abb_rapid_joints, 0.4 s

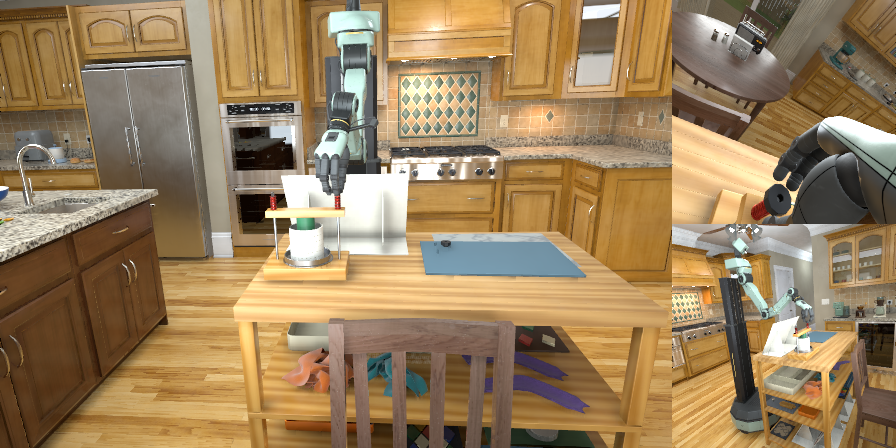R joints 12 28 99 -10 -91 13, 707 -147 260, 0 -1 -100, 88 -47 0, 40, tips 20 26 148, 31 85 150, 8 85 150, -13 50 75. Torso joints 842. Base. Camera 1943 -246 496, -96 7 -27, 8 100 -3
MoveAbsJ [11.6,28.0,98.9,-10.2,-90.9,12.8], vmax, fine, tool0;
g_MoveTo 40.4;
Set_thumb [19.5,25.9,148.4];
Set_index [31.2,85.4,149.7];
Set_middle [8.2,85.3,149.8];
Set_ring [-13.4,49.8,74.7];
Set_torso [841.7];
Set_base [0.0,0.0,0.0];

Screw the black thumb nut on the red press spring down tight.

MoveAbsJ [20.2,30.4,94.3,17.6,-91.3,-24.3], vmax, fine, tool0;
Set_thumb [19.7,26.1,147.9];
Set_index [31.2,85.6,149.7];
Set_middle [8.2,85.4,149.7];
Set_ring [-13.5,49.1,78.9];
